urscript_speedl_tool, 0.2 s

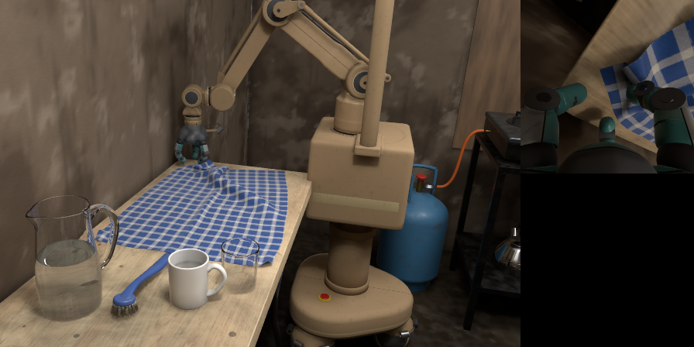R -217 562 1651, 0 100 -2, -7 -2 -100, 52, tips 0 -37 119, 31 18 118, -31 18 119. Camera 592, 1 35 94, 100 -4 0

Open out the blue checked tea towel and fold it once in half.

speedl(in_tool([0.068, 0.007, 0.007, 0.00, 0.00, 0.00]), a=5)
rq_move(148)
set_thumb([0.000, 0.000, 0.000])
set_index([0.000, 0.000, 0.000])
set_middle([0.000, 0.000, 0.000])
